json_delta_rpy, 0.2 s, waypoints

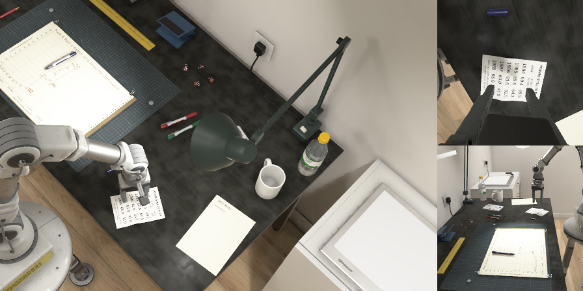R 349 -146 80, 0 0 -100, 88 -48 0, 52. Camera -82 -651 1674, 40 25 -88, 69 -71 11

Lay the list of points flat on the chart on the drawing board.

{"arm": {"position": {"x": -4.5, "y": -3.3, "z": -40.0}, "rotation": {"roll": 0.0, "pitch": 0.1, "yaw": -1.3}, "grip": 0.77}}
